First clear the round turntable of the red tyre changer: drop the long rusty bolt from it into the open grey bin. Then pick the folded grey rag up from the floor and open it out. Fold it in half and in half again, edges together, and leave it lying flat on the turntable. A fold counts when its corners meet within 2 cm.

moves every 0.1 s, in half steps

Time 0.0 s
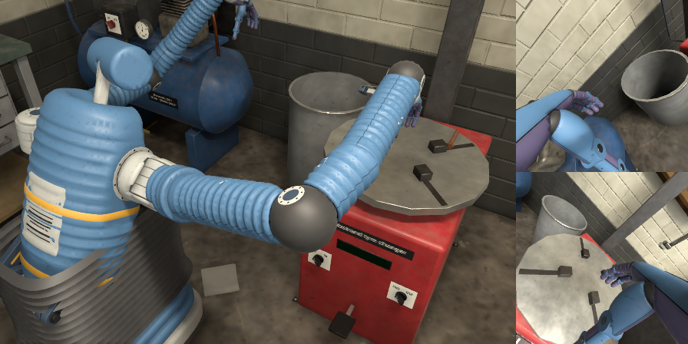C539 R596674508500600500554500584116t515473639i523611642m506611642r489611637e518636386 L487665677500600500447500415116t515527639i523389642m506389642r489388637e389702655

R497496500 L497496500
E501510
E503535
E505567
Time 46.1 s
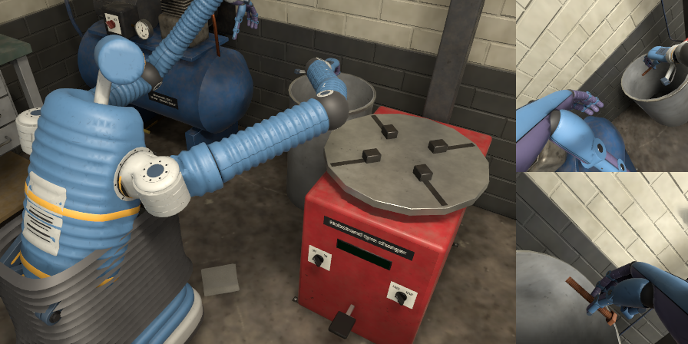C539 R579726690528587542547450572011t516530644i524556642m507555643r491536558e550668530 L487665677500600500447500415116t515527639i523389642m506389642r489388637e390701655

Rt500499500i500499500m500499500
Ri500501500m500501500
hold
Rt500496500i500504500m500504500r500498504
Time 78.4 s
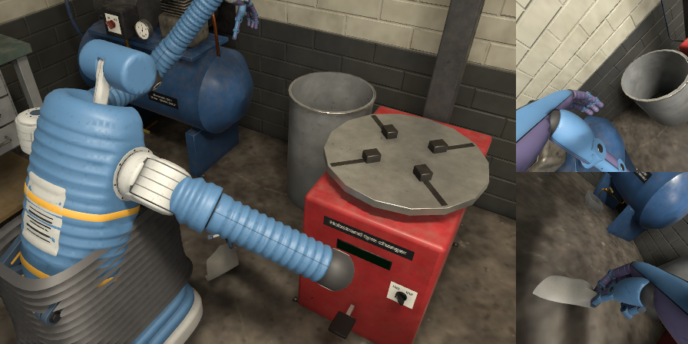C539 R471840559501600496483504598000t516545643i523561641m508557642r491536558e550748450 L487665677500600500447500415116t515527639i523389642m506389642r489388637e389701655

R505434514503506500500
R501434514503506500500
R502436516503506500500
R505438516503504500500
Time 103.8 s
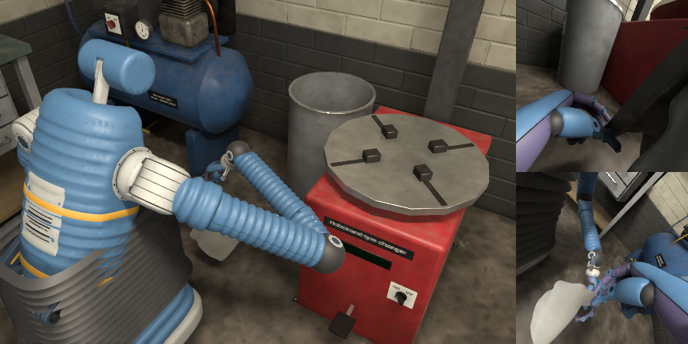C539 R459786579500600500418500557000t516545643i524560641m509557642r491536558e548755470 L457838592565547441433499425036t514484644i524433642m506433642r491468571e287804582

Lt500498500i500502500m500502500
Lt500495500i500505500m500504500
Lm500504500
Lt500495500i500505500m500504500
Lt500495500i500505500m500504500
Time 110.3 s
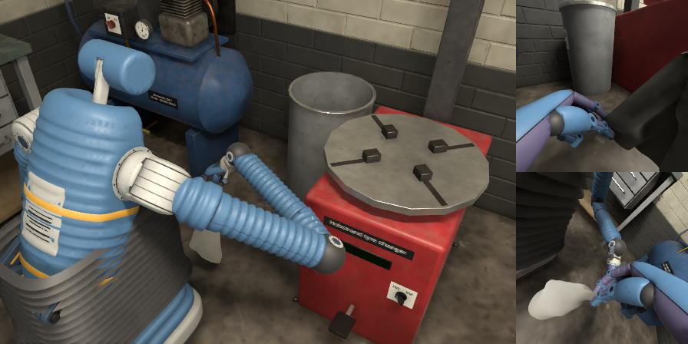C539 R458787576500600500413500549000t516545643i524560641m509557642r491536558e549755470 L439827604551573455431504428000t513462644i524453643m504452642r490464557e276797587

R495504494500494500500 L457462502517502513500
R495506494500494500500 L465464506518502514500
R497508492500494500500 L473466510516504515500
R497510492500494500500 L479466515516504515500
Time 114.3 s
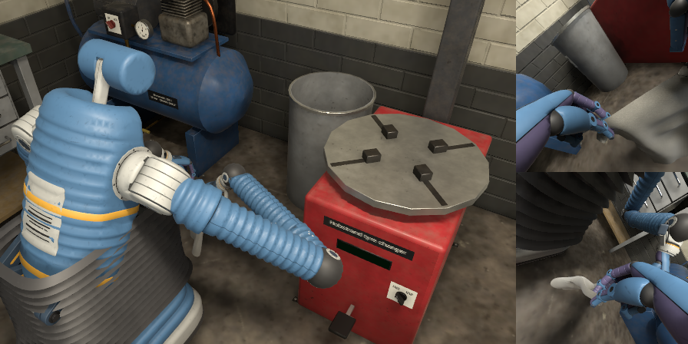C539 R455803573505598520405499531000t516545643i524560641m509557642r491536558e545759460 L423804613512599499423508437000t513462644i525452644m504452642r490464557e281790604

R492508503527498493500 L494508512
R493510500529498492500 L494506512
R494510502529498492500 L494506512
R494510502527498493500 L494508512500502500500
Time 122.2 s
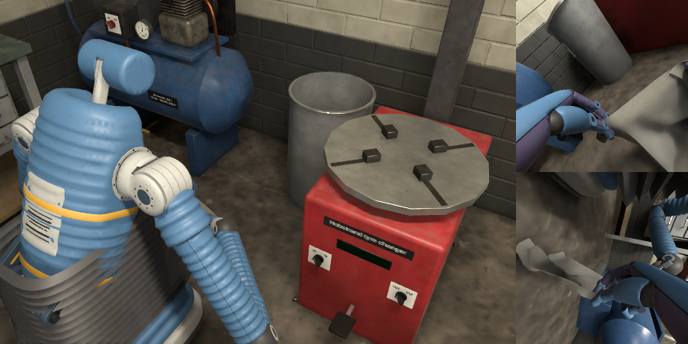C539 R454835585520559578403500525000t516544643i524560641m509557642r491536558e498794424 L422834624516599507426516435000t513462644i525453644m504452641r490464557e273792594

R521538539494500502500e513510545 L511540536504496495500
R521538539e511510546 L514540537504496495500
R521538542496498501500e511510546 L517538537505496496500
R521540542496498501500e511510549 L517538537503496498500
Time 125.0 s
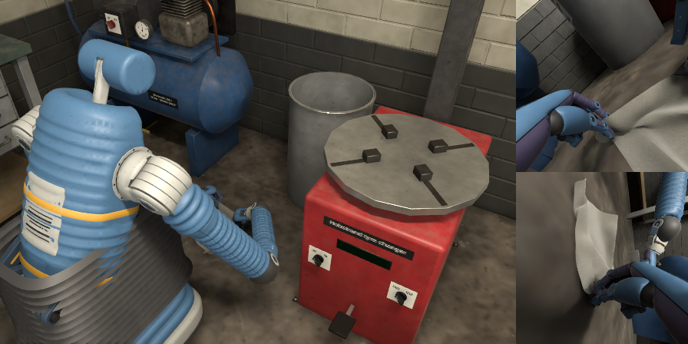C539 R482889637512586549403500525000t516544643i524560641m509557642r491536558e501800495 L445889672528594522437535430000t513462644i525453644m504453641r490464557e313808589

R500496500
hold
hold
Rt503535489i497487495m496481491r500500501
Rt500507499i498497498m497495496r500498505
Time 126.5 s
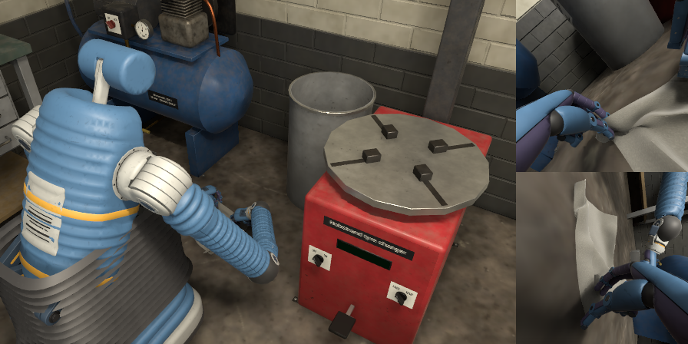C539 R482888637513587549403500525050t515509644i524574642m506574642r491531570e501800495 L445889672527594522437535431000t513462644i525453644m504453641r490464557e313808589

R504480495498502501500
R504468495494508502500
R505454494490512503500
R507442493486516505500
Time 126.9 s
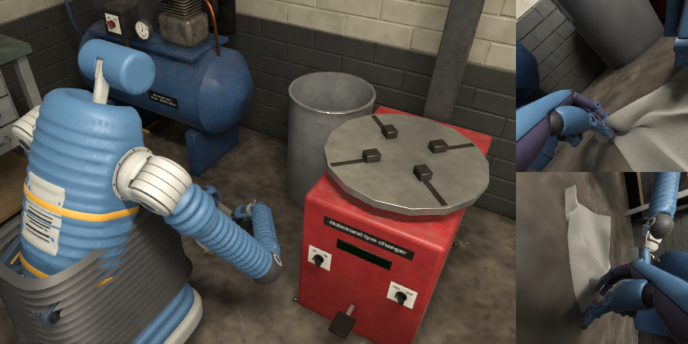C539 R483883636514589544404500530050t515509644i524574642m506574642r491531570e504798493 L445889672528594522437535431000t513462644i525453644m504453641r490464557e313808589

R508438484483520507500
R506442478483524507500
R503450470484526509500
R501458464487528509500
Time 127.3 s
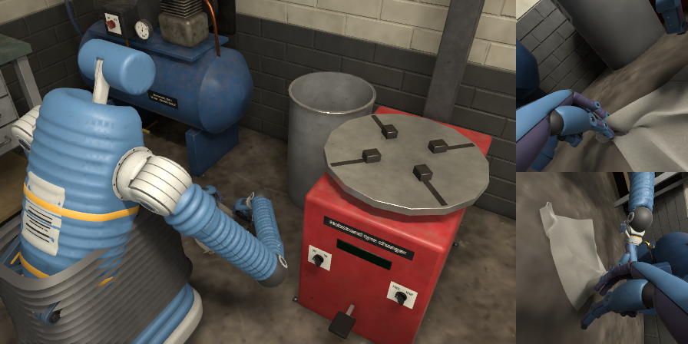C539 R484872631515594532411499545050t515509644i524574642m506574642r491531570e508797489 L445889672528594522437535431000t513462644i525453644m504453641r490464557e313808589

R501462460488528511500
R495466456488528511500
R499466454488528511500
R498466452488528511500
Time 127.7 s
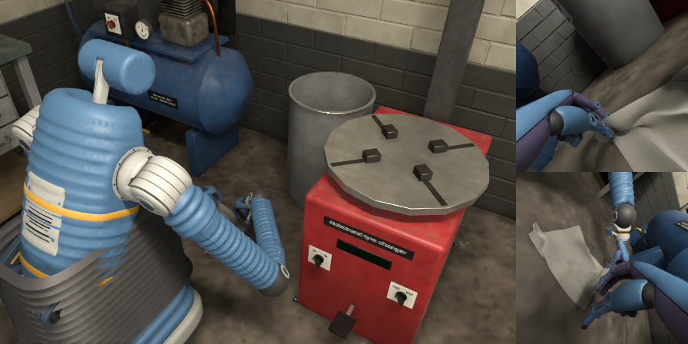C539 R484865621512597521422497562050t515509644i524574642m506574642r491531570e509797479 L445889672528594522437535431000t513462644i525453644m504453641r490464557e313808589

R497464455488528511500
R495464456487528509500
R497464458487528509500
R497466458487528509500
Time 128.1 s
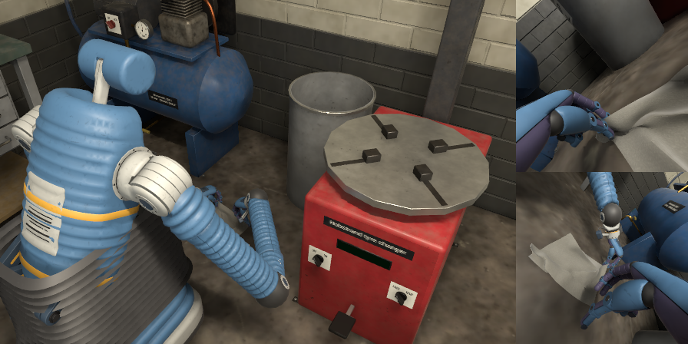C539 R482858611508599510437497577050t515509644i524574642m506574642r491531570e508798470 L445889672528594522437535431000t513462644i525453644m504453641r490464557e313808589

R499468461488526511500
R499472468490522510500
R500478476492518506500
R499484481494514505500
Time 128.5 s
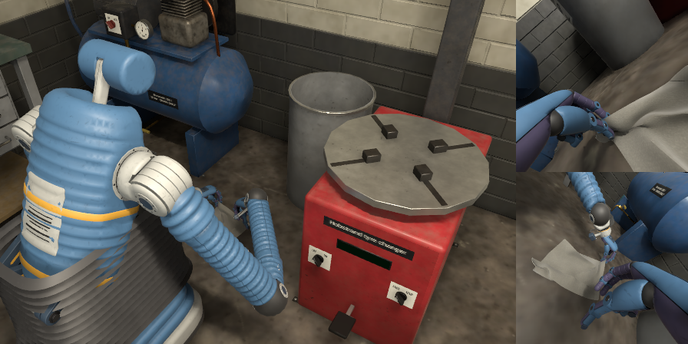C539 R482853604502600502450499587050t515509644i524574642m506574642r491531570e507799463 L445889672527594522437535431000t513462644i525453644m504453641r490464557e313808589

R501490487497510502500
R498494494498504501500
R499496498
hold
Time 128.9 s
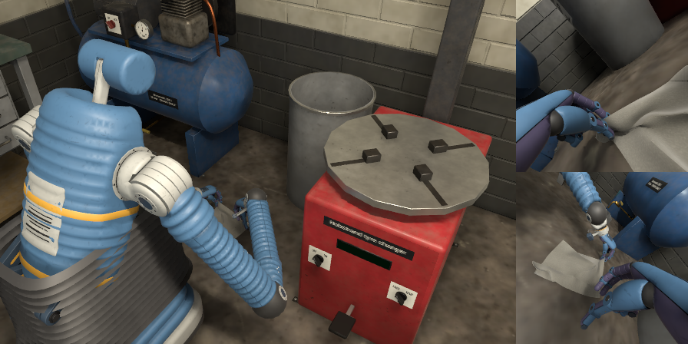C539 R482852602500600500454500589050t515509644i524574642m506574642r491531570e506799462 L445889672527594522437535431000t513462644i525453644m504453641r490464557e313808589

hold
R499496498500502503500 L496482495498500501500
R496496495499506508500 L493466490498498504500
R497494492499508513500 L488450487496498505500
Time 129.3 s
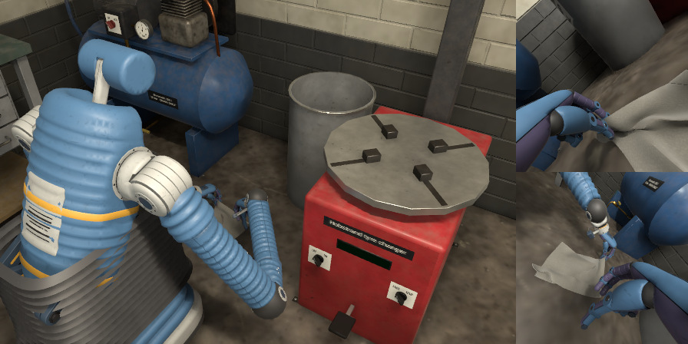C539 R481852602496600500457498590050t515509644i524574642m506574642r491531570e506799461 L444884670526594521437533430000t513462644i525453644m504453641r490464557e310807590

R496494491498510514500 L485446483495498506500
R495492489497510517500 L488440484495498506500e464480526
R493494487497512517500 L488438484496498508500
R496494488497512517500 L489436485496498508500
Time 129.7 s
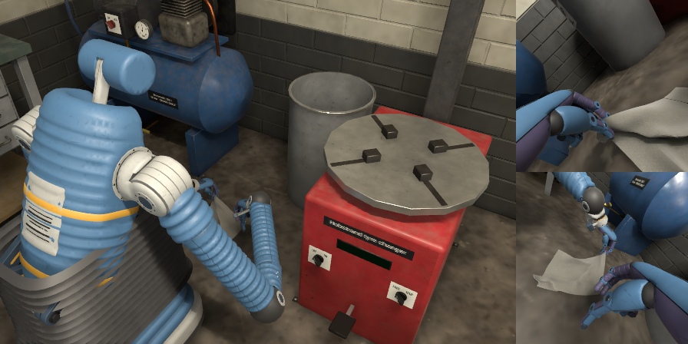C539 R480851600485599499464495593050t515509644i524574642m506574642r491531570e504800458 L440873667520596518437527428000t513462644i525453644m504453641r490464557e303804594

R496494488497512517500 L488438484493498507500
R496494488497510517500 L488438484493498507500
R496494491497510517500e483508487 L487438485496498508500
R496494491497512517500 L487436482496498508500
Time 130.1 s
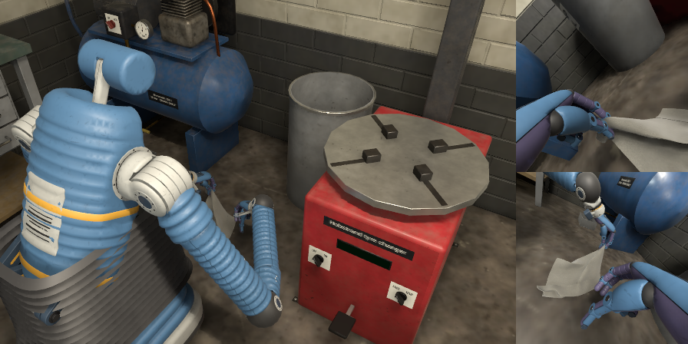C539 R478850598472596499473493596050t515509644i524574642m506574642r491531570e502801455 L437861664515598515436521426000t513462644i525452644m504453641r490464557e299801598

R495494489497512517500 L484436482495498506500e481482521
R493494487497512517500 L486436481495498506500e481484519
R495492489497512517500 L486438478497496507500e487488512
R495492489496510518500 L484438477499496506500
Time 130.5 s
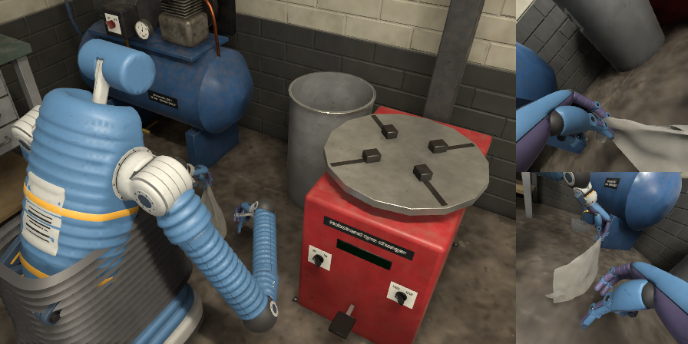C539 R476850595461592501482492598050t515509644i524574642m506574642r491531570e499802451 L434848659510599513437517424000t513462644i525452644m504453641r490464557e295798601

R496492491497510517500 L484438477501496504500
R497494492497512517500 L484438477499496506500
R496496491497512517500 L485438476499496506500
R497496490497512517500 L484438475501496504500
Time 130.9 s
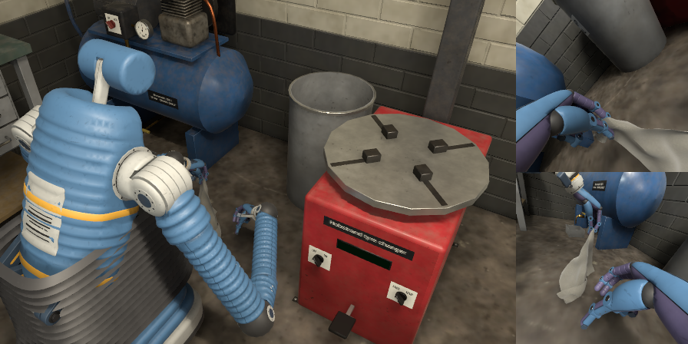C539 R475849594450586503491492599050t515509644i524574642m506574642r491531570e496803448 L430836655507599514439515422000t513462644i525452644m504453641r490464557e292797602

R496494488497512517500 L484440472501494504500e492494506
R495494489497510517500 L483442470499494506500
R493494490499510518500 L484442472500496507500
R496496491497512517500 L482442471499496506500
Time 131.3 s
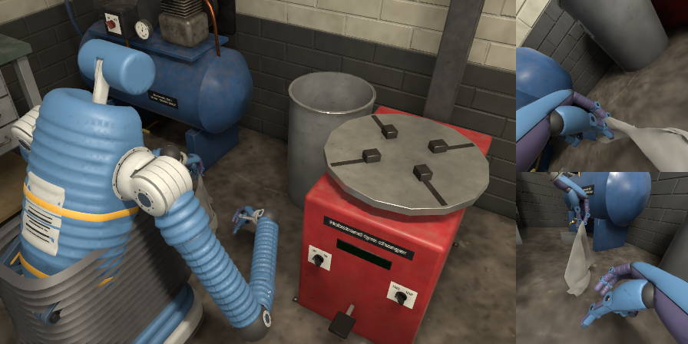C539 R474848592439579506500492600050t515509644i524574642m506574642r491531570e493804445 L426824649502599514441513420000t513461644i525452644m504453641r490464557e290795602

R495496489497512517500 L480442472501496504500
R495494489497512517500 L480442472501496504500
R495494489497510517500 L480442472499496506500e501494512
R493494487497510517500 L481442474499496506500e502492513
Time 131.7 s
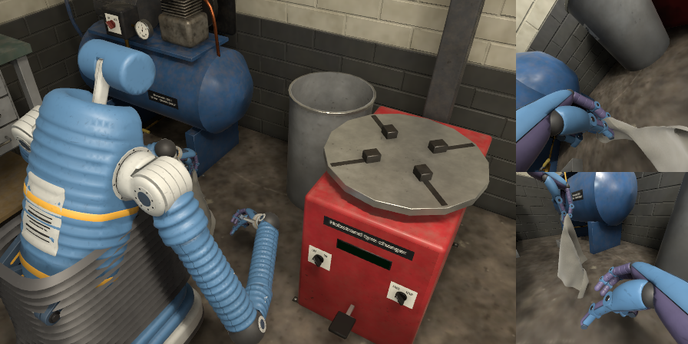C539 R472847590431572510509495599050t515509644i524574642m506574642r491531570e489805442 L422812643499599514443511418000t513461644i525452644m504453641r490464557e289795603

R495496486497512517500 L481444477500496507500e505494514
R495494489497512517500 L482442476502496506500e508496511
R493496490497512517500 L481444474501494504500e510498510
R495494489499510516500 L484448475499496506500
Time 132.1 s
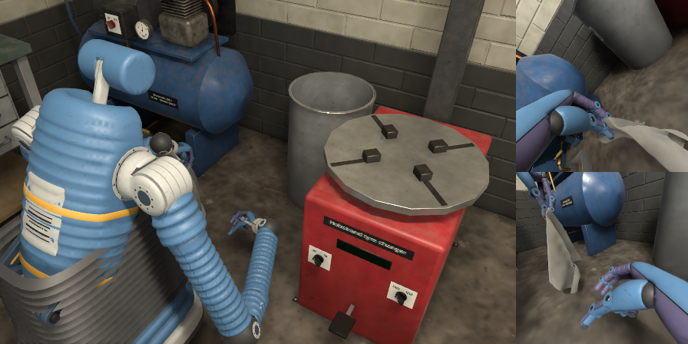C539 R471846588424563515518498598050t515509644i524574642m506574642r491531570e485806438 L417801638495599515446510417000t513461644i525452644m504453641r490464557e290794606

R496496491499508513500 L485456479499496506500
R497496492499506508500 L489466485
R499496496497504507500 L495476489
L498486494
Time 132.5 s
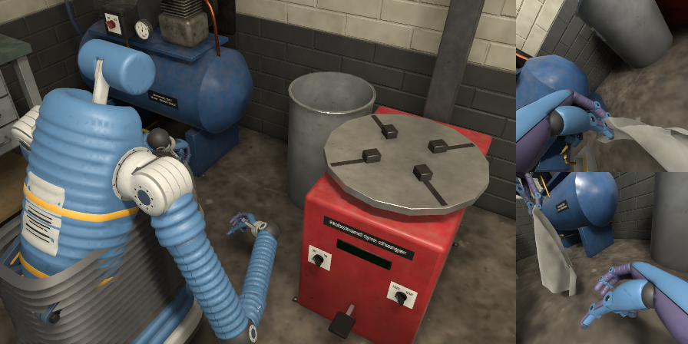C539 R470846586420558517522500598050t515509644i524574642m506574642r491531570e482806435 L416795635493599515447509416000t513461644i525452644m504453641r490464557e292794607

hold
hold
hold
L499496498
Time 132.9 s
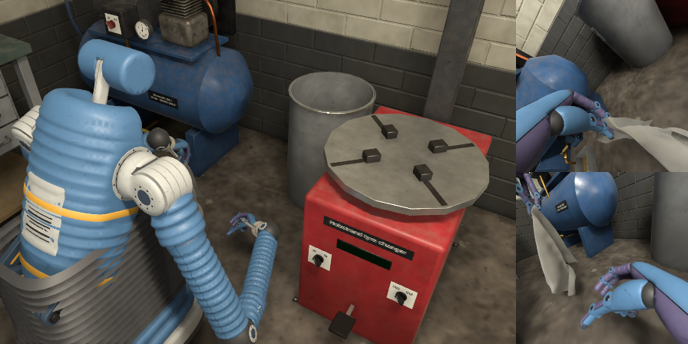C539 R470846586420558517522500598050t515509644i524574642m506574642r491531570e482806436 L415795635493599515447509416000t513461644i525452644m504453641r490464557e292794607

hold
hold
hold
hold
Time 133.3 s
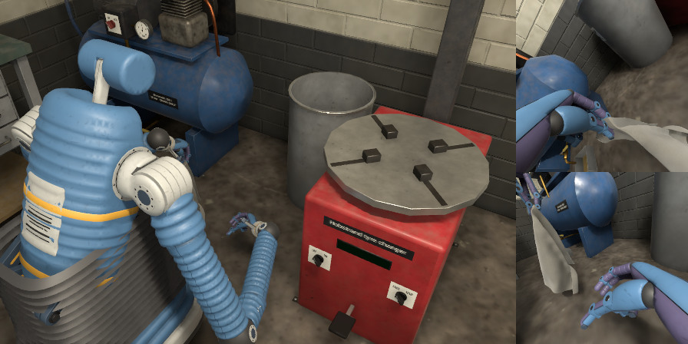C539 R470846586420558517522500598050t515509644i524574642m506574642r491531570e482806436 L415795635493599515447509416000t513461644i525452644m504453641r490464557e292794607

hold
hold
hold
hold
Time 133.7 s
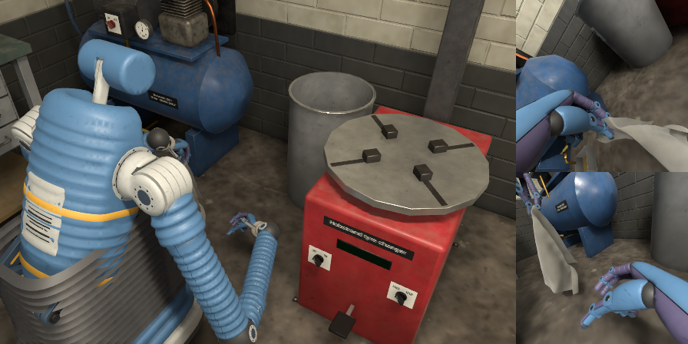C539 R470846586420558517522500598050t515509644i524574642m506574642r491531570e482806436 L415795635493599515447509416000t513461644i525452644m504453641r490464557e292794607

hold
hold
hold
hold
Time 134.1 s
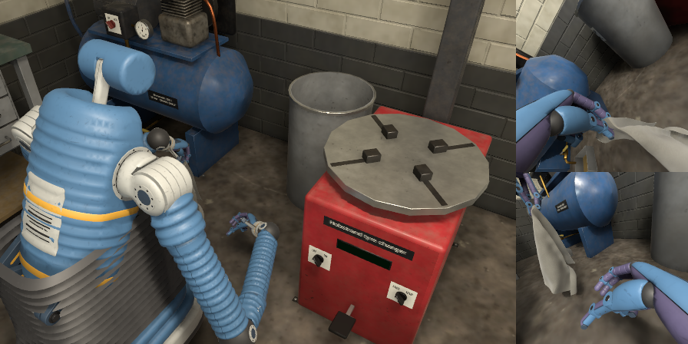C539 R470846586420558517522500598050t515509644i524574642m506574642r491531570e482806436 L415795635493599515447509416000t513461644i525452644m504453641r490464557e292794607

hold
hold
hold
hold
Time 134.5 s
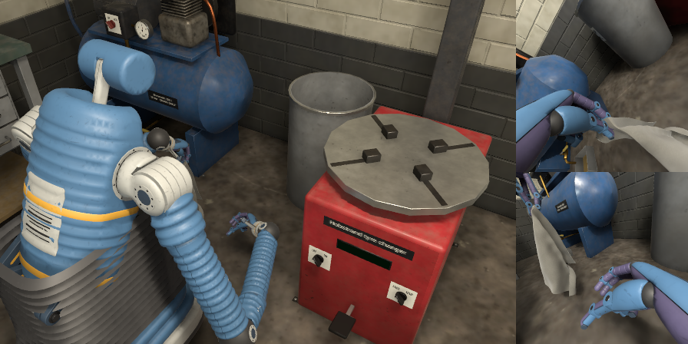C539 R470846586420558517522500598050t515509644i524574642m506574642r491531570e482806436 L415795635493599515447509416000t513461644i525452644m504453641r490464557e292794607

hold
hold
hold
hold
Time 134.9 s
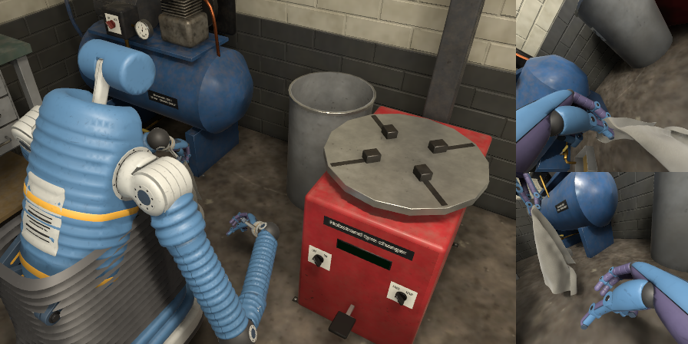C539 R470846586420558517522500598050t515509644i524574642m506574642r491531570e482806436 L415795635493599515447509416000t513461644i525452644m504453641r490464557e292794607

hold
hold
hold
hold
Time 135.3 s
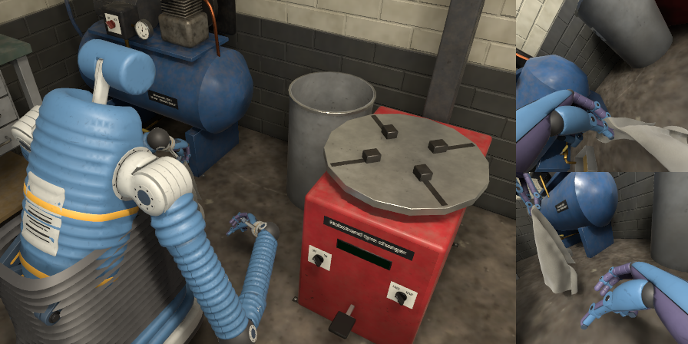C539 R470846586420558517522500598050t515509644i524574642m506574642r491531570e482806436 L415795635493599515447509416000t513461644i525452644m504453641r490464557e292794607

hold
hold
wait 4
R491496511501502502500t500502500i500498500m500498500
R481494529501504502500t500505500i500495500m500495500
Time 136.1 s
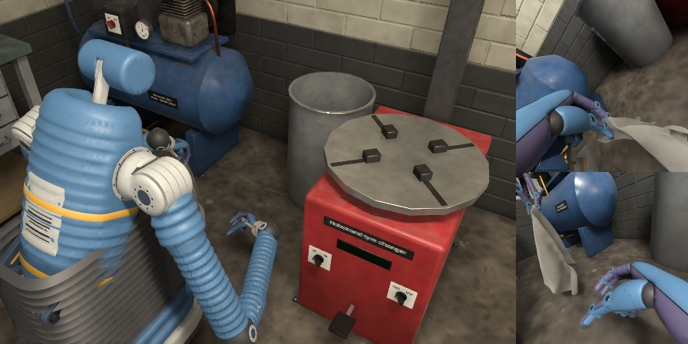C539 R469846587420558518522500598049t515509644i524573642m506574642r491531570e482806436 L415795635493599515447509416000t513461644i525452644m504453641r490464557e292794607

R468494545502506503500t500505500m500495500
R464492556502506503500t500501500i500499500m500499500
R461492558501506504500t500508501i500496499m500496499r500500499
R463492559501506504500t499500500i500499500m500498500r500500501
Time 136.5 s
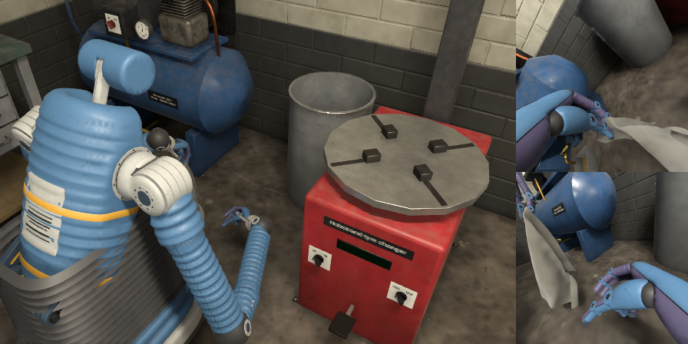C539 R463845598419555522526500597040t515515644i524569642m506570642r491531570e477810445 L415795635493599515447509416000t513461644i525452644m504453641r490464557e292794607

R461492555501506504500
R457492556502506503500r500500501
R458492558502508503500
R457494556502508503500
